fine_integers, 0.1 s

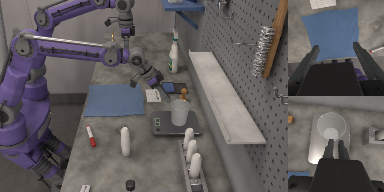R 665 -183 158, 57 -5 -82, -1 -100 5, 11. L 481 26 276, 0 0 -100, 0 -100 0, 80. Camera 525 -1100 789, 3 83 -56, 100 -3 1
66487,-18302,15838,29507,-6,9315,1070,48142,2639,27600,31410,-6,-3,8000

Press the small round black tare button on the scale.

63846,-21504,14242,30133,-475,7640,40,48166,2623,27594,31415,-7,0,8000
